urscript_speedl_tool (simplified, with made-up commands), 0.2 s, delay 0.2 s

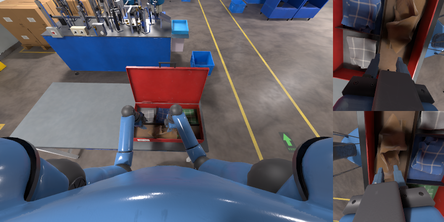R 16 762 325, -18 98 -7, -22 4 98, 29. L -161 758 355, 26 96 9, -3 10 -99, 48. Base. Head 0 58. Camera 1671, 0 85 53, 100 0 0

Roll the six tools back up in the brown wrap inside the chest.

right: speedl(in_tool([-0.068, 0.023, -0.020, -0.15, 0.07, 0.29]), a=5)
right: rq_move(167)
left: speedl(in_tool([0.029, -0.010, 0.019, 0.00, -0.14, -0.03]), a=5)
left: rq_move(162)
set_base([0.000, 0.000, 0.00])
set_head([0.00, 0.00])
